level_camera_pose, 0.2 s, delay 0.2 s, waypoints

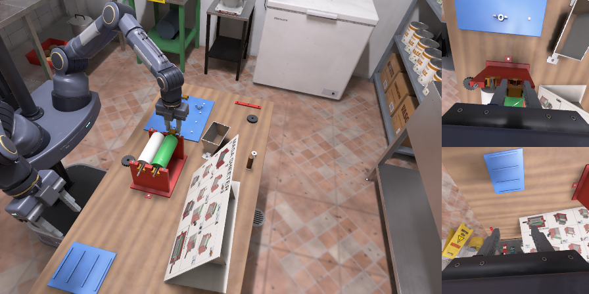R -319 657 339, 40 91 -12, 27 0 96, 61. L -118 780 802, 0 100 0, 97 0 -23, 31. Base. Camera 933, 6 73 68, 100 -8 0
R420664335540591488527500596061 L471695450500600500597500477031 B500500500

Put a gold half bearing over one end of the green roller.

R420664335541591488527501596061 L471696450501600500597499478026
